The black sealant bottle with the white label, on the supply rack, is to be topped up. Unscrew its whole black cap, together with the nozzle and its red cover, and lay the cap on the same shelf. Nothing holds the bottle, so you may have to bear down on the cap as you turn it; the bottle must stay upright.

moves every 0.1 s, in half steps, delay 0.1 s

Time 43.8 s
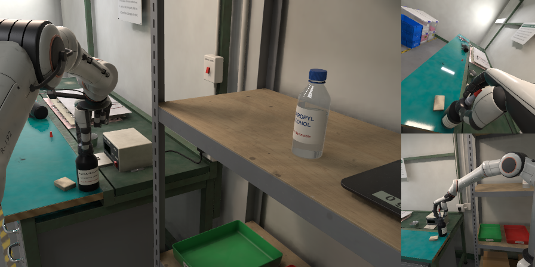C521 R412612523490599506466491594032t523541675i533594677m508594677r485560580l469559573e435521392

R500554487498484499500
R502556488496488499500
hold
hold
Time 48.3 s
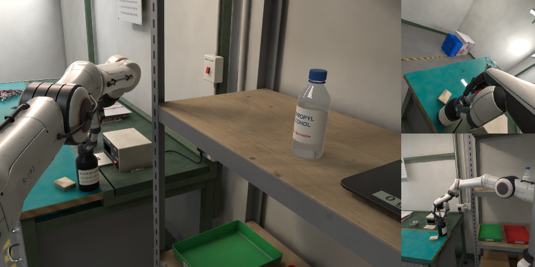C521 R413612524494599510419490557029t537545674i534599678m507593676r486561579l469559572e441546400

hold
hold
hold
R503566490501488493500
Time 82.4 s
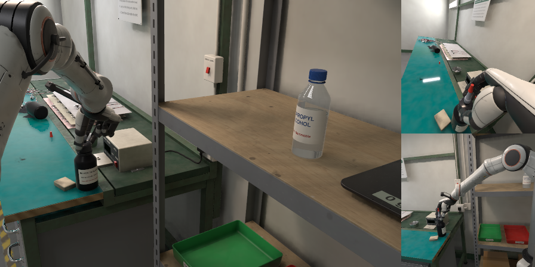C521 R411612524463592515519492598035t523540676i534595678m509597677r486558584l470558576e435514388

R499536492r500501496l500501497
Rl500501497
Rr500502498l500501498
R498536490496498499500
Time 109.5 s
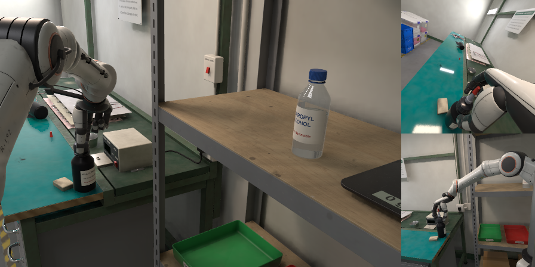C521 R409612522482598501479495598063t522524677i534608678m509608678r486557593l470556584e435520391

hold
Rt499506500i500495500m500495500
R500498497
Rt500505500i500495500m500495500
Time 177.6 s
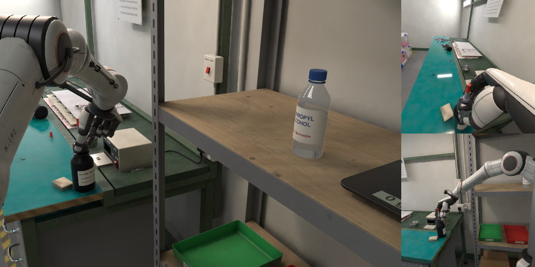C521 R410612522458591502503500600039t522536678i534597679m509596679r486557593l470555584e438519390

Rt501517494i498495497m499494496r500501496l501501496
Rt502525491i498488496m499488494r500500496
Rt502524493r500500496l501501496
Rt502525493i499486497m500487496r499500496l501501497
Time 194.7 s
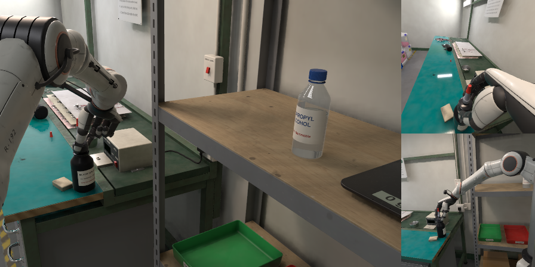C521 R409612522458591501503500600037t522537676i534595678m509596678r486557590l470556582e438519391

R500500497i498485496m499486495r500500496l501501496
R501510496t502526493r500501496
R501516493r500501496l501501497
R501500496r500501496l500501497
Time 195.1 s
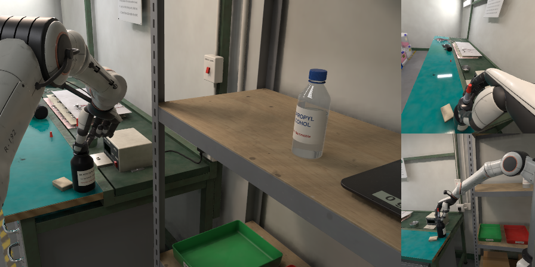C521 R409613522458591502503499600037t522537676i534595678m508595677r486557586l470557578e438519391

R500480497500500500500
R500478500m500488496r500501496l500501497
hold
Rr499501497l500501497
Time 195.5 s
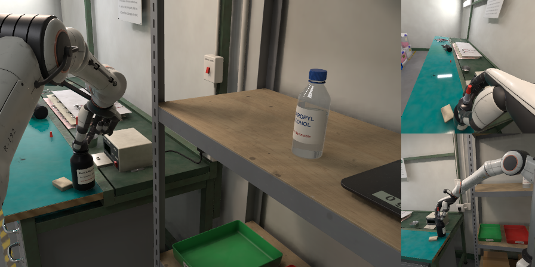C521 R409610522458591502503499600037t522536676i534594678m508595678r486558581l469558574e438518390

R503492497r499502498l500501498
hold
hold
Rr500502499
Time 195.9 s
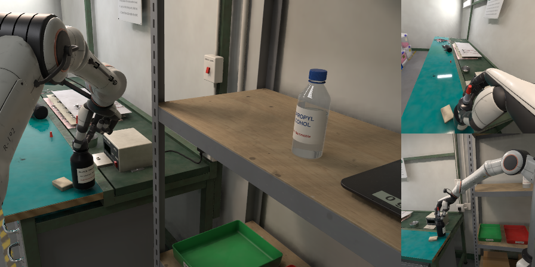C521 R409610522458591502503499600037t522536676i534594678m508595678r486561579l469559572e438518390

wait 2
R504500495
R507506495
R507508495t501527493
R505508497
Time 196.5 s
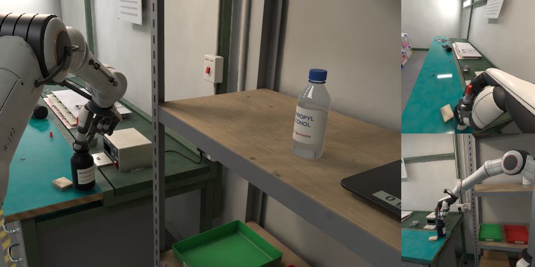C521 R410612522458591502503500600037t522536676i534594678m508595678r486561579l469559572e438518390

R501514496
R499524492
R499538489
R499548486
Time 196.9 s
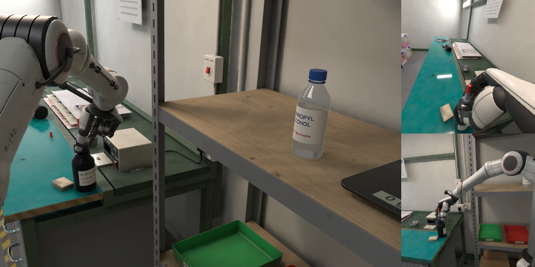C521 R410613522457590503503498600037t522537676i534595678m509595677r486561579l469559572e439519391

R497548485
hold
R494546485
hold
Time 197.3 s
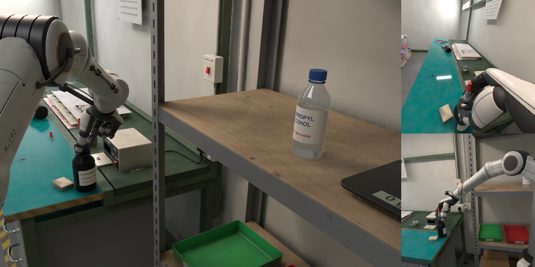C521 R411613522457590504503497600037t524537676i534596678m509596677r486561579l469559572e439519391

R494546485494496498500
R497550487497484495500
R499554489500470490500t500525493m500486496
R500554490500464490500
R499552489500464490500
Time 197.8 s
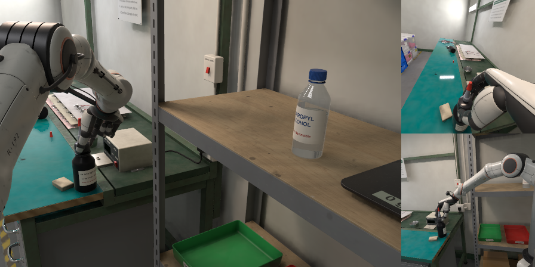C521 R411614523461592500486494599036t530537676i534596678m509594676r486561579l469559572e441525393

R499552486498476493500
hold
hold
R494542485494506498500
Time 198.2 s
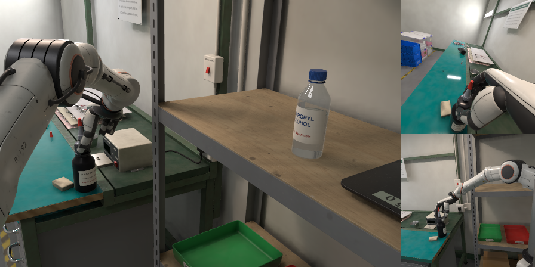C521 R411614523463593498477492597036t532537676i534597678m509592676r486561579l469559572e442528395

R490534487491512498500
R492526488491514498500
R493520489488514498500
R494518492480508496500
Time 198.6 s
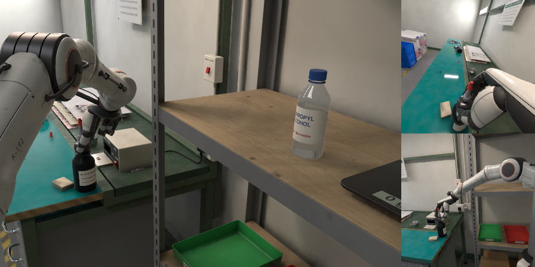C521 R411614523462592499487495599036t529537676i534596678m509593677r486561579l469559572e440524393

R495520493472502493500
R496520492478500495500t499527492
R497522487
hold
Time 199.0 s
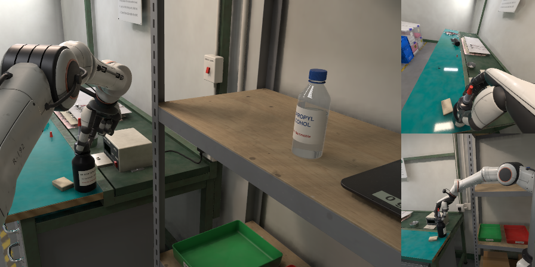C521 R411613523464593489490508599037t525536677i534595678m509593676r486561579l469559572e439531396

hold
Rt501528492m499489497
R500522487496498499500
R499522486507498501500
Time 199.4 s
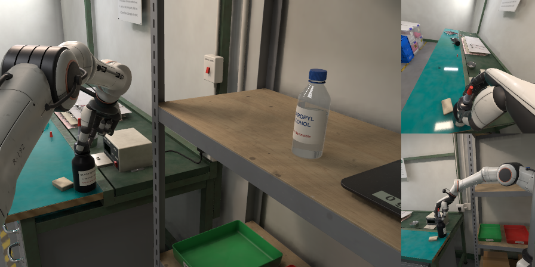C521 R411613523464593489489507599037t525536677i534595678m508594676r486561579l469559572e439530396

R499522486520498504500t502528492
R500522484525500505500
R500522487523502506500
R500522490516502503500
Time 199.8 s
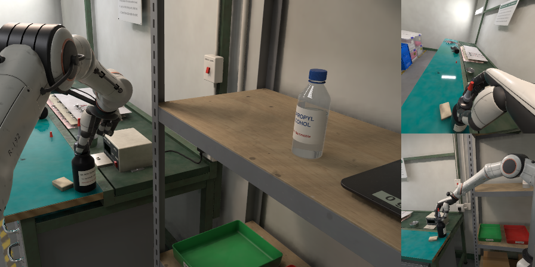C521 R410614522460592506489488599036t528537676i534596678m508594677r486561579l469559572e440520391

hold
hold
R497512500493498499500t498525493i497482495
R497506500487500497500
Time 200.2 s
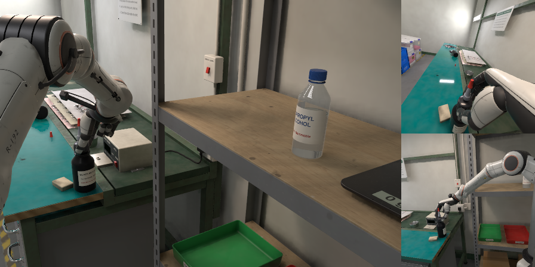C521 R411614522460592506489488599036t529538676i534597679m508594677r486561579l469559572e440520391

R499500502487500497500
R500498500490500497500t498519495i498486497m500491497
R501498498t500507498i500496499m500497499
Rt501500500i500501500m500501500
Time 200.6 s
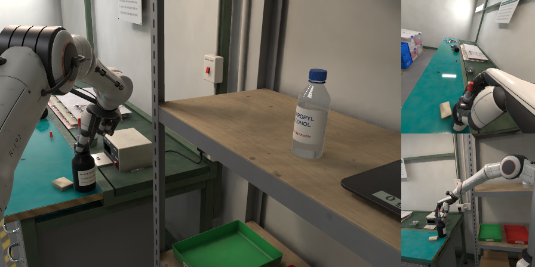C521 R411613523462593499489496599038t528536676i534596678m508594677r486561579l469559572e440523392

Rt501500500i500502500
R500498497t501500500i500503500m500502500
Rt501499499i500503500m500503500
Rt499495500i500507500m500508500r500499502l500499502
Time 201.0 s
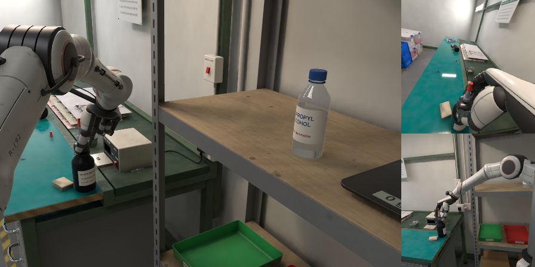C521 R411613523462593499489496599043t529534676i534600678m508596677r486561579l469559572e440523392

Rt496490500i500508500m501511500
Rt494492501r500497508l501497507
Rt495497500r500498506l501499504
R501498496499502502500t497499500m500502500r500496506l501498507
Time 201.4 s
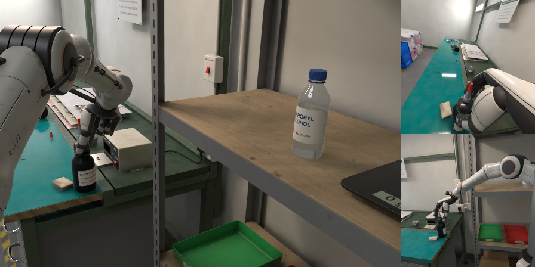C521 R410613522462593499489496599061t523525676i534608678m509607677r486558587l469557578e440523392

R502496494498516506500t499494500i499506500m500507501r500498505l501499506
R501496493495528509500t499498500i499502499m500502500l501498504
R499496494496520507500t499494500i500506499m500506500r500500503l501500502
R501500496t500490500i500510500m500509500r500501502
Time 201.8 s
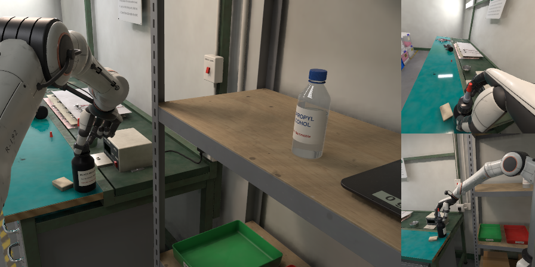C521 R410613522458591502503499600069t522521677i533611678m509612678r486556591l470555584e439519391

Rt500489500i500511500m500510500r500501502l500500501
hold
Ri500502500r500501501
Rm500501500
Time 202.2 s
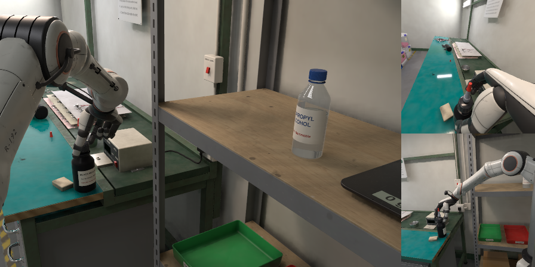C521 R410613522458591502503499600090t522511677i533622678m509622678r486557594l470555585e439519391

Rt500505500i500496500m500497500
R500498497t500511500i500491500m500491500
Rt500512500i500488500m500488500
Rt500511500i500488500m500488500
Rt500510500i500488500m500488500
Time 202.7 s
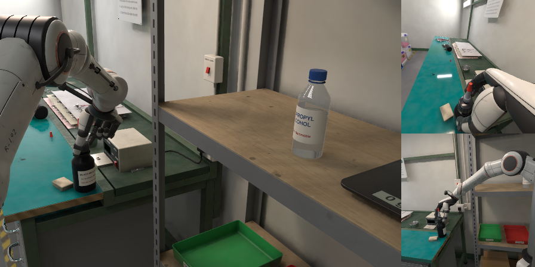C521 R410613522458591502503499600065t522523677i533609678m509609678r486557594l470555585e438519391

Rt500509500i500488500m500488500
Rt500509500i500488500m500488500
Rt500509500i500488500m500488500
Rt499510500i500501500m500501500
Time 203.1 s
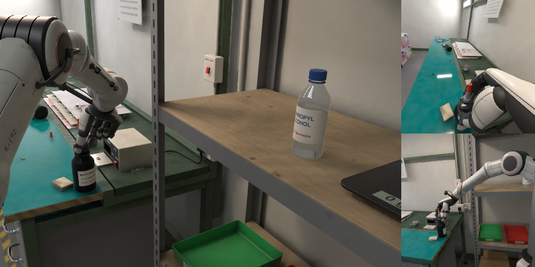C521 R410613522458591502503499600041t522533677i534595678m509595678r486557594l470555585e438519391

Rt500504499i500499499m500499499
Rt501513497i499493498m500493497r500500496l501501497
Rt502520494i498485496m499485495l501501496
Rt502524493i498485496m499486495r500500496
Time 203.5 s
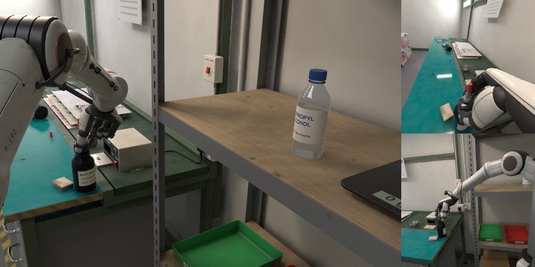C521 R410613522458591502503499600038t522536677i534595678m509595678r486557591l470556582e438519391

Rt502526493i498484496m500484495r500500496l501501496
R500496497m500485495r500500496
R500492497r500501496l501501497
R501490496i498486496r499501496l500501497
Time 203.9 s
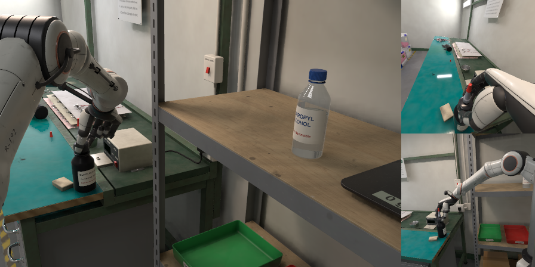C521 R410613522458591502503499600038t522535677i534594678m509594678r486557586l470557578e438519390

R503488497
R501484498t502527492r499501496l500501497
R501484498
R503486497r500502497l500501497
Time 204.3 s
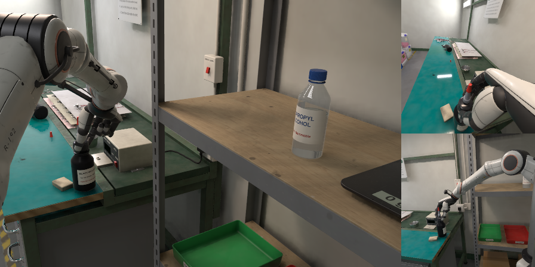C521 R410611522458591502503499600037t522535676i534594678m509594678r486558581l469559574e438518390

R503486497
R503488497
Rr499502499
hold
